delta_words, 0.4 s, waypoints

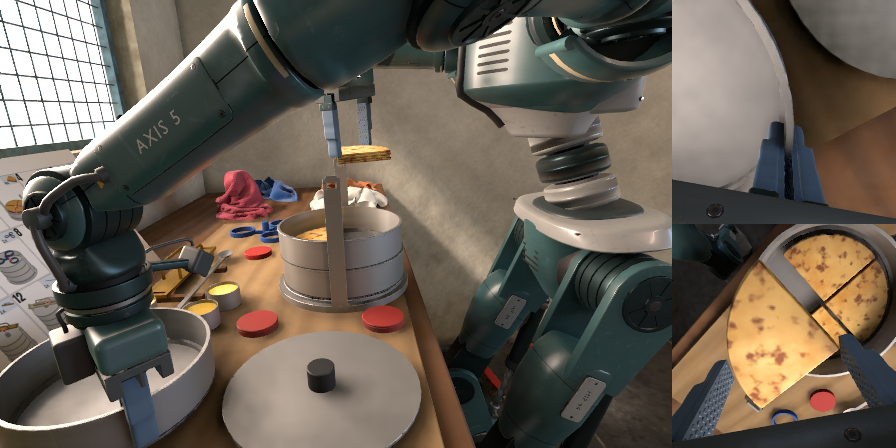R 22 56 675, 4 100 6, -57 7 -82, 87. L -194 265 290, 0 100 0, 67 0 -75, 3. Base. Camera 306, -2 28 96, 100 6 0

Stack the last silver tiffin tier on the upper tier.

R left 6 down 67 near 3 tipaway 0 close 10 L right 5 up 33 away 7 tipaway 0 close 3 B500500500
